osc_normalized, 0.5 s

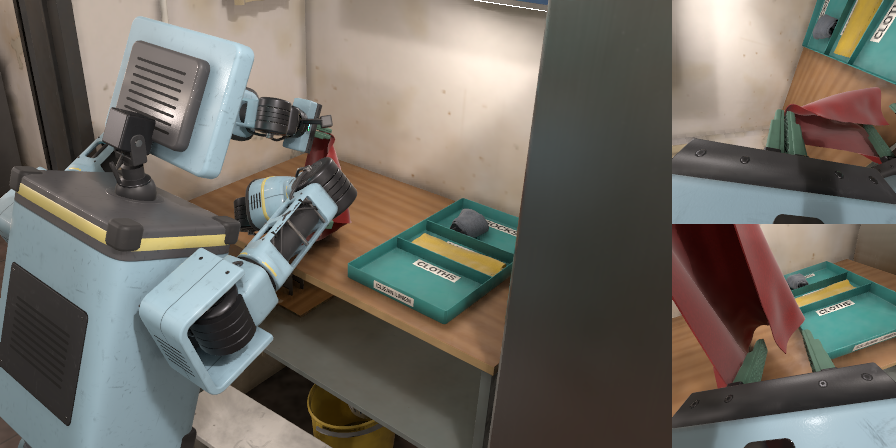R 592 33 153, 91 -18 -36, -20 -98 0, 50. L 620 41 367, 88 11 -45, -45 -6 -89, 3. Base. Camera -540 -1016 969, 66 58 -47, 66 -75 0

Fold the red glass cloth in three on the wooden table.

[0.010, -0.013, 0.010, 0.000, 0.000, 0.000, 0.99, 0.000, 0.000, 0.000, 0.000, 0.000, 0.000, 0.92, 0.000, 0.000, 0.000]
